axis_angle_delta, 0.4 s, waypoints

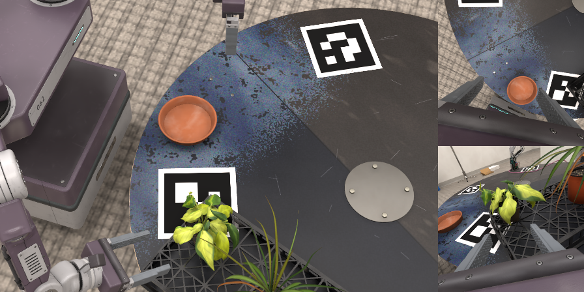R 480 -314 331, 60 68 -43, 75 -66 0, 80. L 497 193 506, 0 0 -100, 26 -97 0, 110. Camera 760 -860 1718, -14 52 -85, 96 29 2

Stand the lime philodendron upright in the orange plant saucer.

right position: 7.4 8.0 -2.8; rotation: 0.51 -0.58 -0.64 0.4
left position: -0.1 0.0 0.1
